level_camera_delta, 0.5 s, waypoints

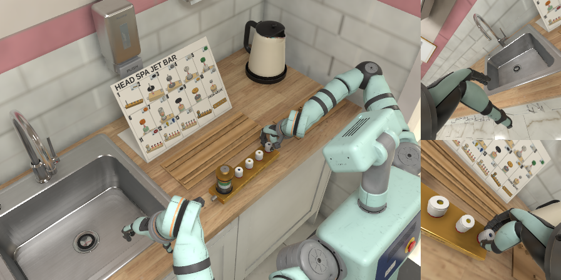R 192 1067 964, 0 100 -2, -56 1 83, 19, tips 12 23 104, 21 53 105, 5 55 105. L -148 846 470, -1 100 0, 93 1 -38, 81, tips 13 10 103, 18 -89 104, 3 -90 105. Base. Camera 1118, -1 73 68, 100 1 0

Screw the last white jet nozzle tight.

R500499500502531500502t500499500i500501500m500501500 L500500500 B500500500
